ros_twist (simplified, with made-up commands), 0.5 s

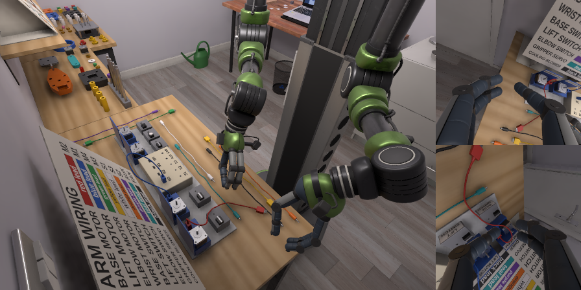R 439 122 943, 51 54 -67, 9 74 67, 26, tips 0 -22 146, 12 21 147, -12 21 147. L 464 339 1017, 59 -2 -81, 25 -94 21, 19, tips 0 18 145, 12 -18 146, -12 -17 146. Base. Camera 722 448 1502, -43 -58 -70, -81 58 2

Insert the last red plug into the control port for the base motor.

right_twist: {linear: {x: -0.096, y: 0.038, z: -0.073}, angular: {x: 0.27, y: 1.04, z: -0.29}}
right_gripper: {position: 0.026}
right_thumb: {thumb_x: 0.000, thumb_y: 0.000, thumb_z: 0.000}
right_index: {index_x: 0.000, index_y: 0.000, index_z: 0.000}
right_middle: {middle_x: 0.000, middle_y: 0.000, middle_z: 0.000}
left_twist: {linear: {x: 0.000, y: 0.000, z: 0.000}, angular: {x: 0.00, y: 0.00, z: 0.00}}
left_gripper: {position: 0.019}
left_thumb: {thumb_x: 0.000, thumb_y: 0.000, thumb_z: 0.000}
left_index: {index_x: 0.000, index_y: 0.000, index_z: 0.000}
left_middle: {middle_x: 0.000, middle_y: 0.000, middle_z: 0.000}
cmd_vel: {linear: {x: 0.000, y: 0.000}, angular: {z: 0.000}}
